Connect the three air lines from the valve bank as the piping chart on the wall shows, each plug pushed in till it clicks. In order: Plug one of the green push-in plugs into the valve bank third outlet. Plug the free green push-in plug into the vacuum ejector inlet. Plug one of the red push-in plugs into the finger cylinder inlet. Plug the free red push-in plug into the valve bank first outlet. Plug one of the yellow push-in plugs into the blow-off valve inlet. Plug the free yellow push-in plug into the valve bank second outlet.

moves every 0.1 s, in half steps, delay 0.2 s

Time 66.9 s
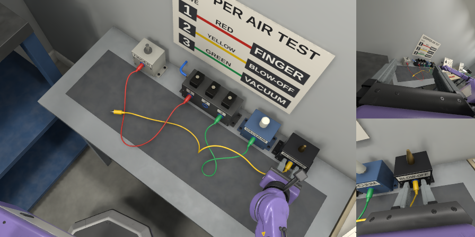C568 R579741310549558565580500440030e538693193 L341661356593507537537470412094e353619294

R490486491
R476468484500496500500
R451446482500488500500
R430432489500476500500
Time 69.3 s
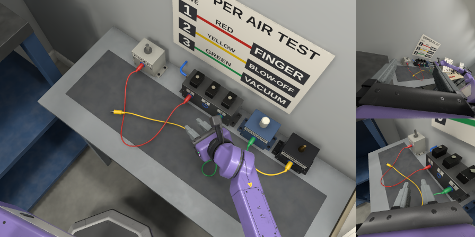C568 R505726337453558566582500558030e545683217 L341661356593507537538470412094e353619294

R403518537501448503500
R403518537502450501500
R405518538502450501500
R405520538500450500500
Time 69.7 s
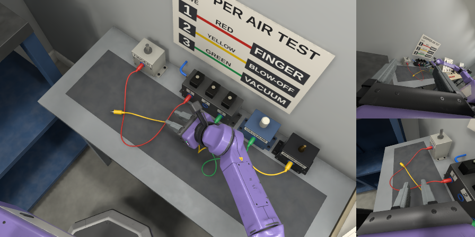C568 R490728344436558550562500579030e544684233 L341661356593507537538470412094e353619294

R403528537500450500500
R403534539500450500500
R405542538499452502500
R412542536501458503500
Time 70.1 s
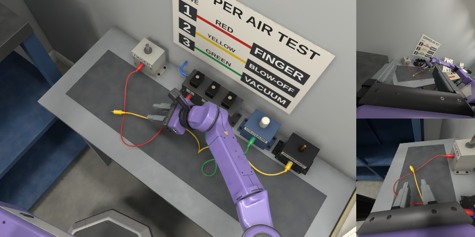C568 R475732350424558531538500593030e540686251 L341661356593507537538470412094e353619294

R432536528502468501500
R453528520502478501500
R476516509
hold
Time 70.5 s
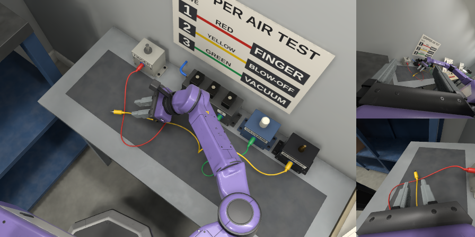C568 R461738355419557513516500599030e530691268 L341661356593507537538470412094e353619294

hold
hold
hold
R493504502
R485508501
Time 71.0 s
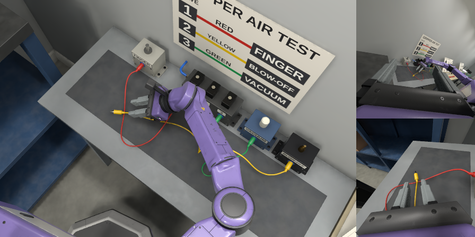C568 R459740356418557510512500599030e527692271 L341661356593507537538470412094e353619294

R469516504500498500500
R456522506500496500500
R447528508
R444532509501496498500
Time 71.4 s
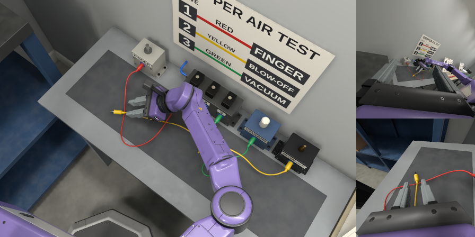C568 R457741357418557510512500599030e526693272 L341661355593507537538470412094e353619294

R451534507501496498500
R463532504
R476528503
R485522501
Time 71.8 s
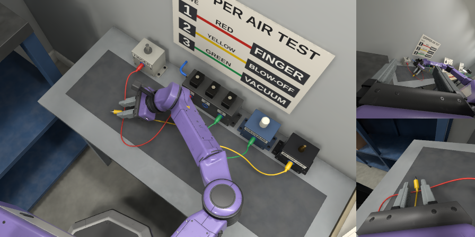C568 R448746358419558508509500600030e522695276 L341661356593507537538470412094e353619294

R492516499
hold
hold
R500502500500500500470
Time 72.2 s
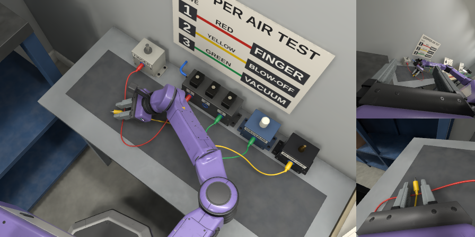C568 R446750358419558508509500600030e520697278 L341661356593507537538470412094e353619294

hold
hold
hold
hold
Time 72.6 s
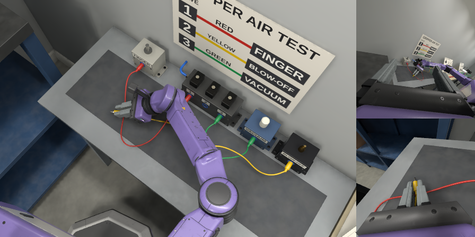C568 R446750358419558508509500600013e520698278 L341661355593507537538470412094e353619294

hold
R504488499500502500500
R509472499500506500500e513476492
R522440497499516497500
R534418494499526496500
R543418491497536491500
R547432490496542486500
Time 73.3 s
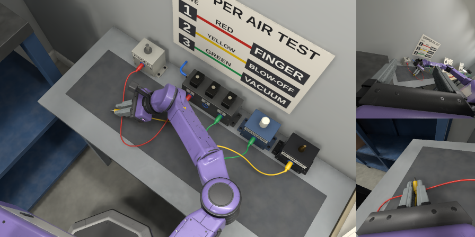C568 R447746358419558510512500599013e522695277 L341661356593507537538470412094e352619294

R547458492493544483500
R544480494492544479500
R544496494490544478500
R545502492489544477500
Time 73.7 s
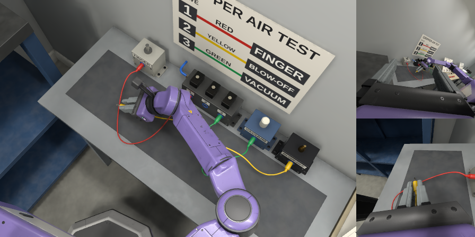C568 R454735357427563525533500594013e529684269 L341661355593507537537470412094e352618294

R545504492486546479500
R546504490484546478500
R546506490484546480500e477416488
R546506488483546482500
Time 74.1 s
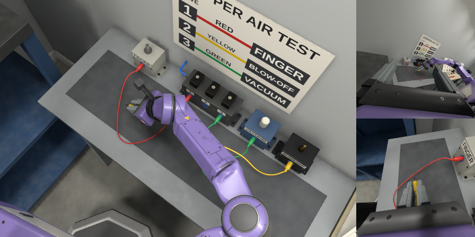C568 R461735356443573537555500584013e531673264 L341661356593507537537470412094e352618294

R546504488484548484500
R546504488485548487500
R549502487489550490500
R549504487490550492500
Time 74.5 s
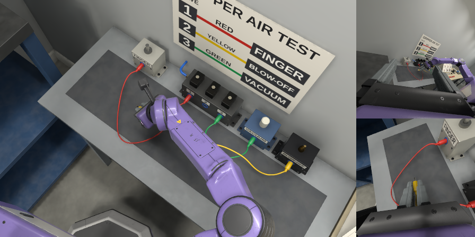C568 R468736354461582543574501567013e527661262 L341661356593507537538470412094e353619294

R549502487493552496500
R546502488496552499500
R548500489500552500500e458442488
R548500489504552501500e451440490
